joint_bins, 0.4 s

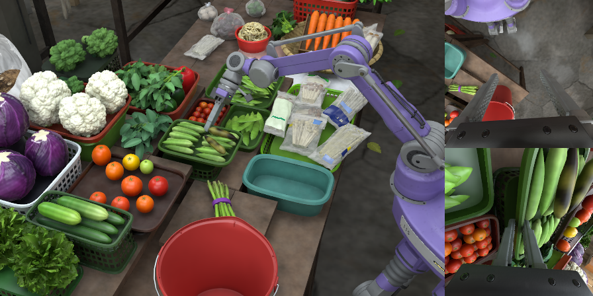R joints 59 45 115 50 83 -14, 441 -643 91, 63 29 -72, 52 53 67, 14. L joints -4 -19 39 -1 83 4, 211 162 502, 0 0 -100, 0 100 0, 80. Torso joints 293. Camera 911 583 1179, -29 -68 -67, -91 41 -2

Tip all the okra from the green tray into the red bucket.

130 113 118 129 130 127 27 128 128 128 128 128 128 255 128
